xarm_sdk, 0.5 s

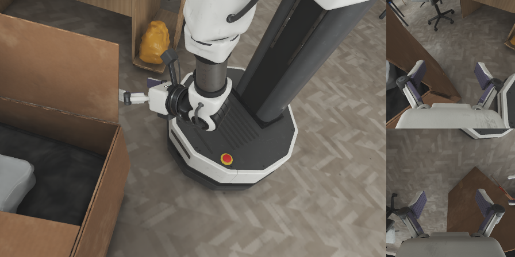R 382 -269 734, 0 0 -100, 0 100 0, 96. L 465 -40 605, 34 -83 -44, -92 -21 -32, 96. Camera 659 332 1111, -43 -34 -83, -82 54 20
right.set_servo_cartesian([381.6, -269.4, 734.3, 180.0, -0.2, -180.0])
right.set_gripper_position(850)
left.set_servo_cartesian([465.3, -39.9, 605.5, -144.0, -57.5, -108.5])
left.set_gripper_position(846)

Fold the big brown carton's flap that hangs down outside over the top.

right.set_servo_cartesian([381.5, -269.5, 734.4, 180.0, -0.1, -180.0])
left.set_servo_cartesian([519.0, 16.1, 632.7, -157.5, -38.3, -96.2])
left.set_gripper_position(850)
